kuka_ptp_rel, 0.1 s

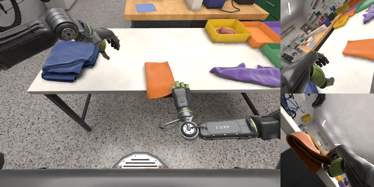R joints 53 51 -109 124 -53 -87 94, 455 -181 20, 82 -17 -54, 57 26 78, 8, tips 16 38 122, 21 62 124, 4 62 124, -13 59 122, -28 61 109. L joints 87 49 -80 104 71 -52 26, 556 127 170, 17 -12 -98, -81 55 -21, 50, tips 15 -14 124, 21 -79 125, 4 -80 125, -13 -80 122, -28 -82 109. Torso joints 348. Base. Head 0 55. Camera 94 0 506, 57 0 -82, 0 -100 0

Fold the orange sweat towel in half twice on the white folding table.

R: GRIP(0.0)
R: SET_index({index_x -0.8, index_y -1.0, index_z 0.1})
R: SET_ring({ring_x 0.0, ring_y -1.2, ring_z 0.0})
L: GRIP(50.2)
